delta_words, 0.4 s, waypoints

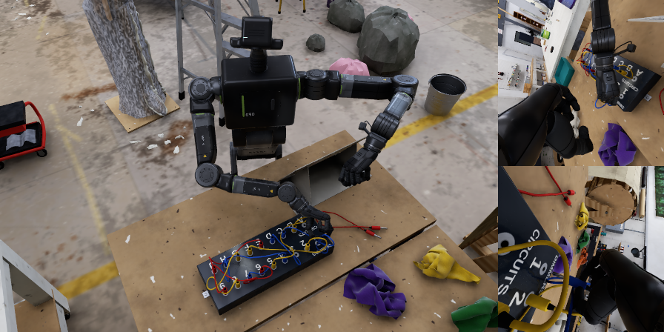R 238 1236 660, 13 54 -83, 99 0 15, 3, tips 18 33 107, 18 57 108, 7 45 62, -10 42 56, -22 42 51. L 339 1030 758, 14 91 -40, 94 0 33, 17, tips 17 -24 106, 17 -69 108, 6 -43 74, -10 -40 67, -22 -39 59. Base. Camera 1365, -2 77 64, 100 3 0

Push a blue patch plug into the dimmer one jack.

R down 15 away 2 tipaway 0 close 3t502518490i504482489m500500500r500500500l501499501 L right 0 open 1t500500500i500500500m500500500r500500500l500500500 B500500500
